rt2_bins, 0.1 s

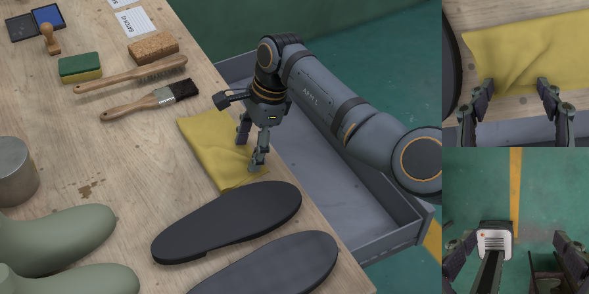R 640 -216 1015, 0 0 -100, 0 -100 0, 106. L 447 554 919, 2 28 -96, 99 -12 -1, 66. Camera -184 854 1694, 63 -24 -74, -41 -91 -6

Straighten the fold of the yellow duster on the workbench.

0 128 128 128 128 128 128 0 127 128 128 128 128 130 82
